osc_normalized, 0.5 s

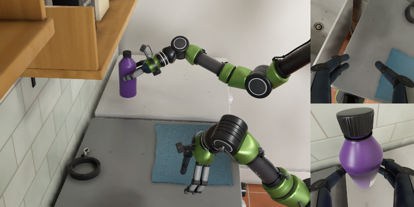R 842 -429 139, 84 -20 -51, -24 -97 0, 63, tips 0 -39 145, 12 41 147, -12 40 146. L 575 220 134, 35 0 -94, 32 -94 12, 60, tips 0 39 145, 12 -38 146, -12 -38 146. Camera 546 1277 970, 10 -87 -49, -99 -11 -1

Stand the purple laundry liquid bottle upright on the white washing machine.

[-0.093, -0.215, -0.204, -0.004, -0.009, -0.070, 0.24, 0.000, 0.000, 0.000, 0.000, 0.000, 0.000, 0.000, 0.000, 0.000, 0.000, -0.002, 0.000, 0.000, 0.000, 0.000, 0.04, 0.000, 0.000, 0.000, 0.000, 0.000, 0.000, 0.000, 0.000, 0.000]
